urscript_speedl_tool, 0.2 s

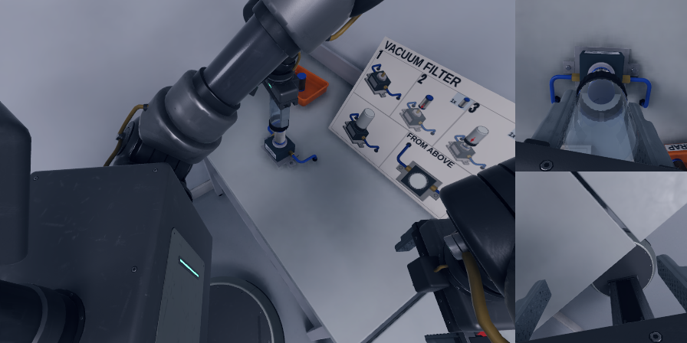R 204 415 69, 0 100 0, 4 0 -100, 110. L 27 512 523, 0 100 0, -37 0 93, 51. Base. Camera 1524, -5 83 55, 100 6 0

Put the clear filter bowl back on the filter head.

speedl(in_tool([0.000, 0.000, 0.000, 0.00, 0.00, 0.00]), a=5) # right
rq_move(0) # right
speedl(in_tool([-0.005, -0.001, 0.010, 0.00, 0.00, 0.00]), a=5) # left
rq_move(152) # left
set_base([0.000, 0.000, 0.00])
